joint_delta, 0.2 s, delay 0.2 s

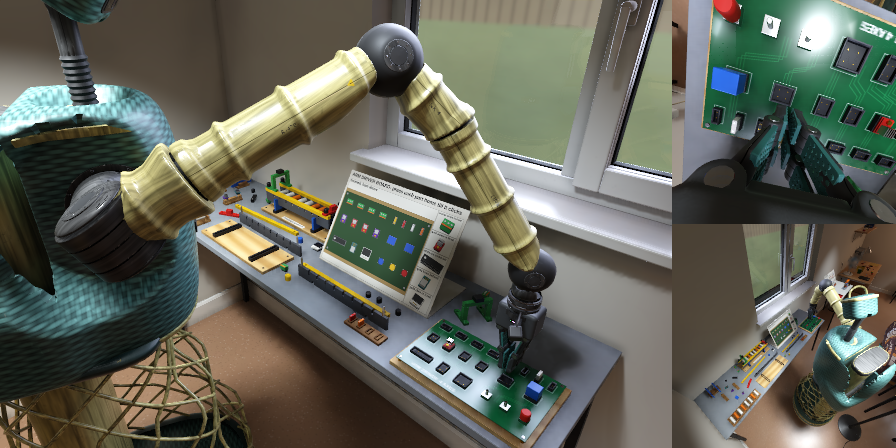R joints 120 0 -19 91 30 -35 122, 786 -389 788, -1 0 -100, -39 92 0, 5. Torso joints 624. Base. Camera 167 -936 1515, 32 82 -47, 93 -37 -1

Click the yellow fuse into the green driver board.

R498499503503503510499495 B500500500
